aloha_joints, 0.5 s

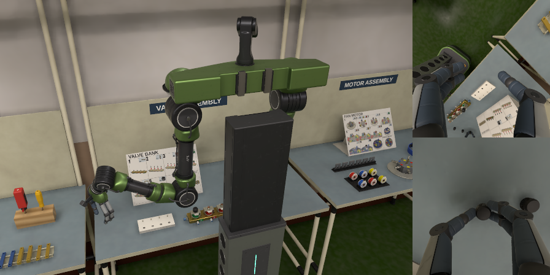R joints 2 23 42 38 -32 106, 639 -223 854, 14 -15 -98, -75 -66 0, 18, tips 0 -16 144, 12 18 146, -12 19 146. L joints 93 -4 127 33 -97 134, 123 581 1137, 0 0 -100, 82 57 0, 60, tips 0 39 145, 12 -38 146, -12 -38 147. Torso joints 843. Base. Camera -1059 483 2111, 84 -26 -48, -30 -95 0
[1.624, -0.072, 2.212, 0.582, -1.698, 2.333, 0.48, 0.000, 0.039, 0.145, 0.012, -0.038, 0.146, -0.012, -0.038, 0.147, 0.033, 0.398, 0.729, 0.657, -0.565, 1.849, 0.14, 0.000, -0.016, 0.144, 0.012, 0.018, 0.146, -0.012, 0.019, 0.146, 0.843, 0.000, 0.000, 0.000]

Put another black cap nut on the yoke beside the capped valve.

[1.622, -0.072, 2.212, 0.581, -1.697, 2.333, 0.48, 0.000, 0.039, 0.145, 0.012, -0.037, 0.146, -0.012, -0.038, 0.147, 0.003, 0.160, 1.304, 0.671, -1.165, 1.682, 0.03, 0.000, 0.002, 0.136, 0.012, 0.003, 0.141, -0.012, 0.003, 0.140, 0.843, 0.000, 0.000, 0.000]
